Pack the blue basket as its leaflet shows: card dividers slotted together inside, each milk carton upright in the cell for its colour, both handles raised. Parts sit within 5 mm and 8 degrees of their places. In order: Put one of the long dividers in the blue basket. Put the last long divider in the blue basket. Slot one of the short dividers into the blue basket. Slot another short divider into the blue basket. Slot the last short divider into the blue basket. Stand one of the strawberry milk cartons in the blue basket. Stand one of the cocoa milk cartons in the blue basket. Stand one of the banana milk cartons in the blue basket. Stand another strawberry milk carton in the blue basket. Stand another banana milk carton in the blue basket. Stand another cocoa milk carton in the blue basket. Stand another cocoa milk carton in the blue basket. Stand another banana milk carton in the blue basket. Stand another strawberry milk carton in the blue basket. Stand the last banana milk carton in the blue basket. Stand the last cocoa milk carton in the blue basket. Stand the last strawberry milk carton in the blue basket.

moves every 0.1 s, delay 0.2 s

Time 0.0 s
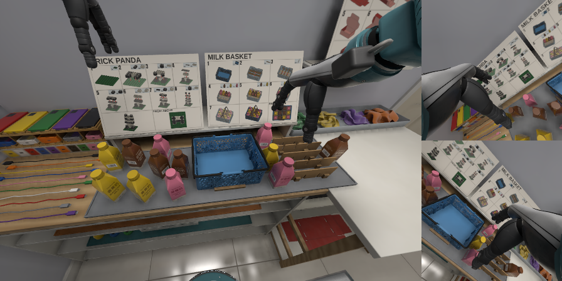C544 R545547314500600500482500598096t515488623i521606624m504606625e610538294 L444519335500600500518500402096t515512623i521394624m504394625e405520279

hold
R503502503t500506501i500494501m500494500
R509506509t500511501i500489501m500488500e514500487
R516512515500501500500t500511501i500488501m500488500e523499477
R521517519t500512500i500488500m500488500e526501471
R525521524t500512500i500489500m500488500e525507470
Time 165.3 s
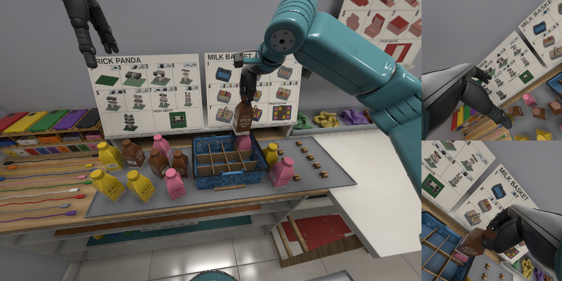C544 R528556355502600503490497599022t515527624i521564625m503564626e593536306 L444520335500600500518500402096t515512623i521394624m504394625e405520279

R489512498501500500500
R495519499
R498522500
R500524500
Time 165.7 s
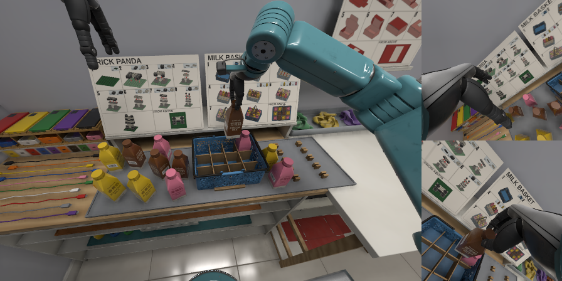C544 R521560354502600504490497599022t515527624i521564625m503564626e589537308 L444520335500600500518500402096t515512623i521394624m504394625e405521280

R500524499
R500521499
R500517500
R499512500
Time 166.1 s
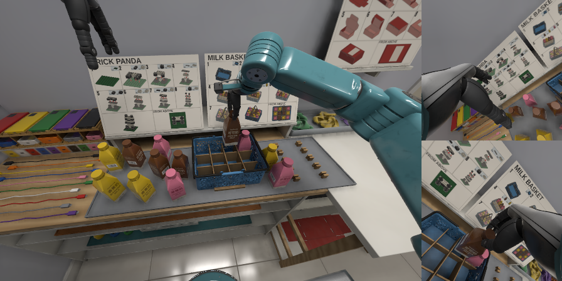C544 R520570354502600504490496599022t515527624i521564625m503564626e590543307 L444520335500600500518500402096t515512623i521394624m504394625e405521279

R499508501m502484492
R500504501
hold
hold
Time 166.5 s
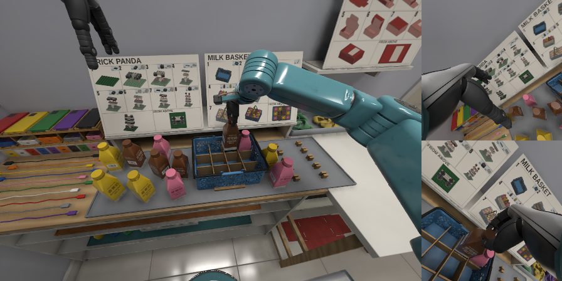C544 R520576354502600504490496599022t515527624i521564625m504564626e590546307 L444520335500600500518500402096t515512623i521394624m504394625e405521279

hold
hold
R500500500500500499500
R500500500500501498500
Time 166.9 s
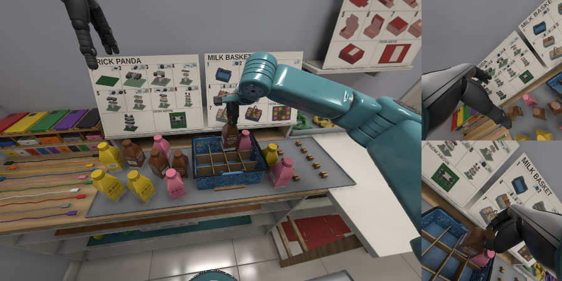C544 R520576354502600504490496599022t515527624i522564625m505564626e590546307 L444520335500600500518500402096t515512623i521394624m504394625e405521279

R500500500500502498500
R501500500501502498500t503529490i498483494
R501500501501502498500
R501500501
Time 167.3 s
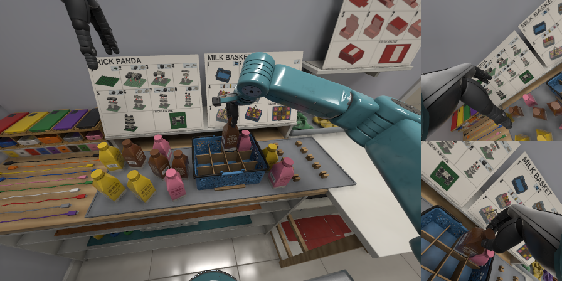C544 R520577354504600504491497600022t515527624i522564625m505564626e589546307 L444520335500600500518500402096t515512623i521394624m504394625e405521279

R500501501500501498500
hold
R500500500500501499500
hold
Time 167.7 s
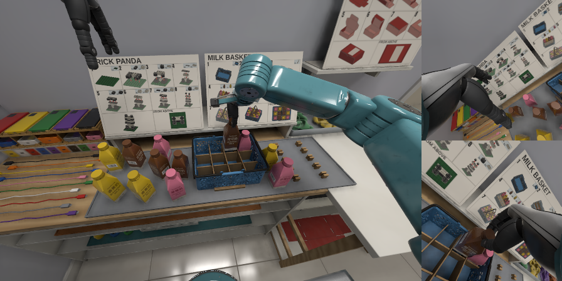C544 R521577355507600504494496600022t516526624i521564625m505563626e588546308 L444520335500600500518500402096t515512623i521394624m504394625e405521279

hold
hold
R500500500500499500500
R500501500500498500500
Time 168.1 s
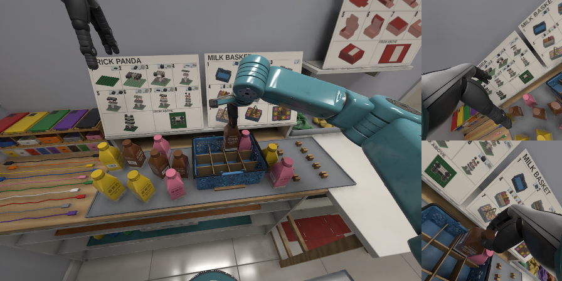C544 R521578355508600504494496600022t516526625i521564625m505563626e588546308 L444520335500600500518500402096t515512623i521394624m504394625e405521279

R501503500
R501504500500499501500
R500504500
R499504500
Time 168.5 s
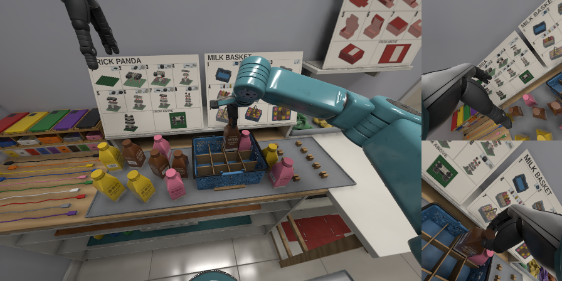C544 R521578355508600505493496600022t516526625i521564625m505563626e588546308 L444520335500600500518500402096t515512623i521394624m504394625e405521279

R499506500
R500507500
hold
hold
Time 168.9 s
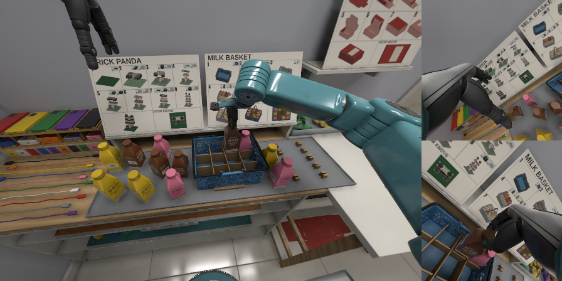C544 R521580355507600505492496600022t516526625i521564625m505563625e589547308 L444520335500600500518500402096t515512623i521394624m504394625e405521280

hold
hold
R500501500
R500504500e501498500
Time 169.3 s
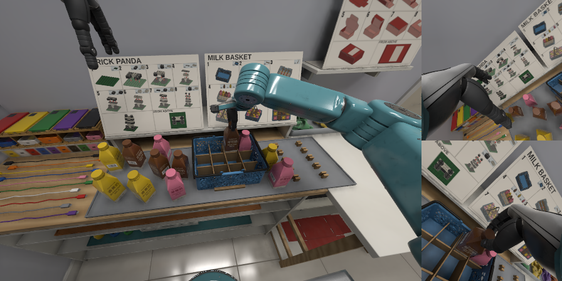C544 R521581355507600505492496600022t516526625i520564625m505563625e589548308 L444520335500600500518500402096t515512623i521394624m504394625e405521280

R500507500
R500509500
R500511500
R500513500
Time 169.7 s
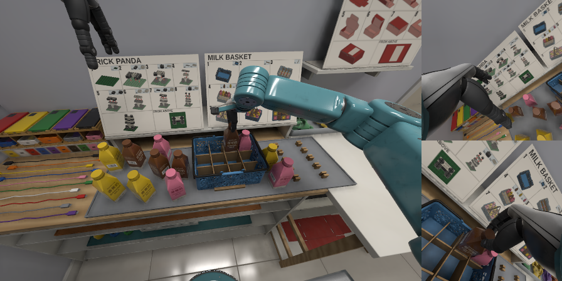C544 R521583355507600505492496600022t516526625i520564625m505563625e589548307 L444520335500600500518500402096t515512623i521394624m504394625e405520279

R500513500
R500513500
R500511500
R499509500
